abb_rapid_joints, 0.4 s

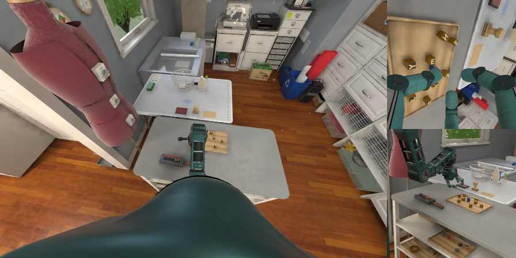R joints -6 14 101 9 -106 27, 561 41 874, 70 -8 -71, 65 -34 68, 32, tips 0 -25 152, 22 12 152, -20 12 152. Torso joints 700. Base. Camera 102 10 1584, 57 8 -82, 14 -99 0
MoveAbsJ [-5.7,13.5,100.6,8.5,-106.1,26.6], vmax, fine, tool0;
g_MoveTo 32.1;
Set_thumb [0.0,-24.5,152.1];
Set_index [21.6,12.5,152.4];
Set_middle [-20.4,11.8,152.3];
Set_torso [699.9];
Set_base [0.0,0.0,0.0];

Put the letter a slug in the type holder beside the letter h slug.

MoveAbsJ [-4.7,16.9,96.7,12.4,-103.7,42.7], vmax, fine, tool0;
g_MoveTo 31.8;
Set_index [21.5,12.5,152.4];
Set_middle [-20.5,12.1,152.4];
